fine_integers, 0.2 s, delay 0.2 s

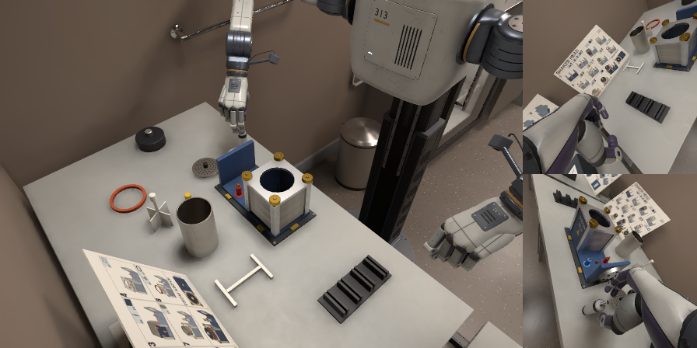R 372 -297 999, 0 -1 -100, 80 61 -1, 38, tips 15 20 124, 24 74 125, 6 73 125, -10 41 66, -22 39 60. L 433 354 1098, 0 0 -100, -88 48 0, 20, tips 17 -23 106, 17 -72 108, 6 -44 74, -10 -40 66, -22 -39 59. Base. Camera 907 404 1678, -46 -53 -71, -73 68 -3
37210,-29739,99855,13929,28139,-121,3814,1462,2014,12415,2398,7357,12525,636,7300,12515,-1018,4069,6598,-2174,3882,5974,43254,35406,109840,16059,-26966,-18,2012,1673,-2272,10597,1659,-7179,10798,635,-4390,7380,-1000,-4038,6604,-2165,-3927,5927,0,0,0

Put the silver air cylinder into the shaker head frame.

37188,-29735,96172,13932,28124,-110,3829,1510,2065,12418,2396,7362,12522,634,7289,12511,-1022,4068,6542,-2148,3885,5976,43271,35409,109828,16058,-26964,-16,1984,1700,-2282,10650,1652,-7227,10816,636,-4310,7349,-955,-4006,6601,-2142,-3936,5931,-1,7,2
